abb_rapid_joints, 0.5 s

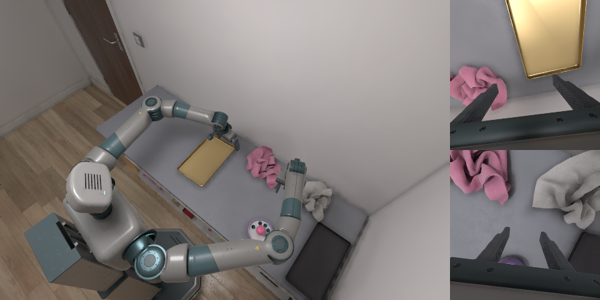R joints 90 42 -90 72 -90 90 15, 725 -366 130, 0 0 -100, 26 -97 0, 70. L joints 94 18 -94 81 -100 82 -112, 743 59 155, 25 1 -97, -6 100 0, 128. Torso joints 677. Base. Camera 163 -515 1283, 39 41 -83, 71 -71 -1
T_ROB_R: MoveAbsJ [90.1,42.4,-89.9,72.2,-90.4,89.8,14.9], vmax, fine, tool0;
T_ROB_R: g_MoveTo 70.2;
T_ROB_L: MoveAbsJ [93.8,17.9,-93.6,81.0,-100.0,82.1,-112.5], vmax, fine, tool0;
T_ROB_L: g_MoveTo 127.7;
Set_torso [677.1];
Set_base [0.0,0.0,0.0];

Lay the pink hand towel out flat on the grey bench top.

T_ROB_R: MoveAbsJ [89.9,42.8,-89.9,71.8,-90.4,89.6,14.2], vmax, fine, tool0;
T_ROB_L: MoveAbsJ [93.8,17.1,-93.6,80.5,-100.0,82.2,-112.4], vmax, fine, tool0;
Set_base [-4.7,43.9,5.7];
